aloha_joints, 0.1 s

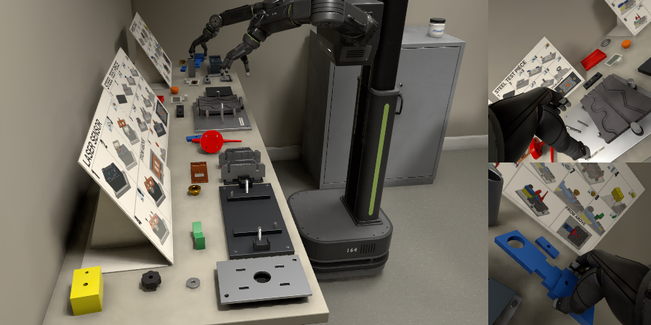R joints 83 60 -103 44 112 -38 -17, 608 -575 46, 1 0 -100, 99 -12 1, 44, tips 13 10 105, 18 67 105, 4 67 105, -11 67 102, -23 63 91. L joints 123 49 -124 124 65 -62 82, 502 170 173, 0 0 -100, -100 0 0, 71, tips 12 3 105, 17 -81 106, 3 -81 105, -10 -81 102, -24 -81 89. Torso joints 686. Base. Camera 672 1728 644, -11 -88 -47, -99 13 0
[2.155, 0.861, -2.167, 2.162, 1.135, -1.077, 1.429, 0.88, 0.012, 0.003, 0.105, 0.017, -0.081, 0.106, 0.003, -0.081, 0.105, -0.010, -0.081, 0.102, -0.024, -0.081, 0.089, 1.443, 1.049, -1.790, 0.763, 1.949, -0.657, -0.292, 0.55, 0.013, 0.010, 0.105, 0.018, 0.067, 0.105, 0.004, 0.067, 0.105, -0.011, 0.067, 0.102, -0.023, 0.063, 0.091, 0.686, 0.000, 0.000, 0.000]

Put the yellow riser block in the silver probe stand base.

[2.155, 0.862, -2.168, 2.163, 1.135, -1.077, 1.429, 0.88, 0.012, 0.003, 0.105, 0.017, -0.081, 0.106, 0.003, -0.081, 0.105, -0.010, -0.081, 0.102, -0.023, -0.082, 0.089, 1.550, 1.095, -1.801, 0.838, 1.866, -0.734, -0.221, 0.36, 0.013, 0.044, 0.095, 0.017, 0.048, 0.101, 0.004, 0.057, 0.103, -0.011, 0.061, 0.102, -0.023, 0.063, 0.091, 0.686, 0.000, 0.000, 0.000]
